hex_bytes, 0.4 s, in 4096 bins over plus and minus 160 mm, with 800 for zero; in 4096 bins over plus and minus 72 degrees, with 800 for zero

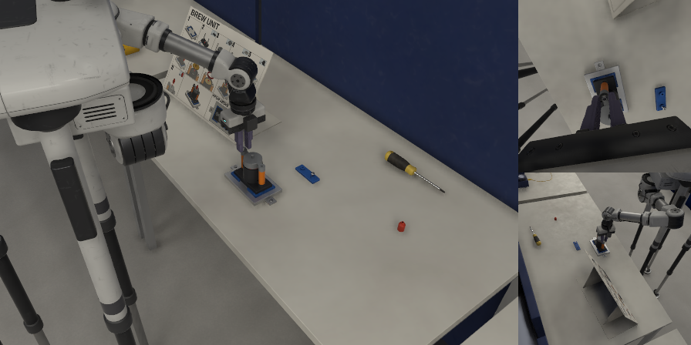R -41 874 1102, 0 100 0, 83 0 55, 16. Base. Camera 988, 0 66 75, 100 0 0

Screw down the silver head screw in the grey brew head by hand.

7F5801800800800833FFF800800800
